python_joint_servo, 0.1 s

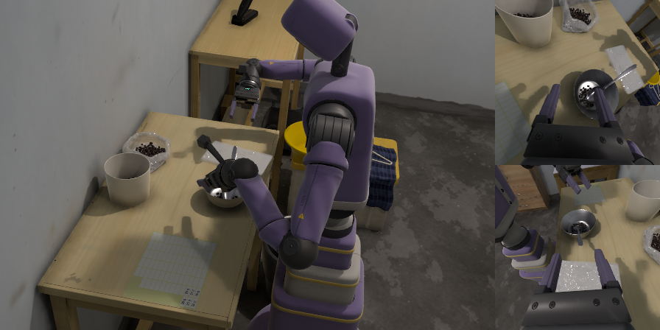R joints 5 65 -5 98 -49 81 -89, 296 -205 124, 0 91 -41, 100 0 0, 52. L joints 9 47 -24 139 -138 57 19, 325 69 99, 54 -58 -61, -61 -77 19, 52. Torso joints 305. Camera 91 1166 951, 10 -80 -59, -98 -18 7
right.servo_j([0.091, 1.143, -0.082, 1.710, -0.856, 1.407, -1.545])
right.gripper.move(0.052)
left.servo_j([0.150, 0.820, -0.426, 2.430, -2.410, 1.000, 0.331])
left.gripper.move(0.052)
torso.move(0.305)

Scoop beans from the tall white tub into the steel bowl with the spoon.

right.servo_j([0.093, 1.142, -0.084, 1.708, -0.856, 1.408, -1.546])
left.servo_j([0.143, 0.868, -0.376, 2.480, -2.360, 1.016, 0.355])
